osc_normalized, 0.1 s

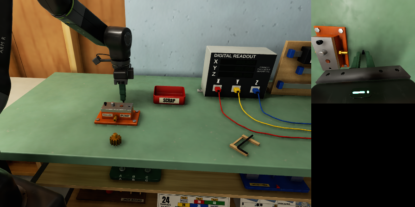R 563 -85 40, 0 0 -100, 91 42 0, 16. Camera -69 -455 415, 82 30 -49, 35 -94 2

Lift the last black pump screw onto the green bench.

[-0.008, 0.002, 0.017, 0.000, 0.001, -0.042, 0.72]
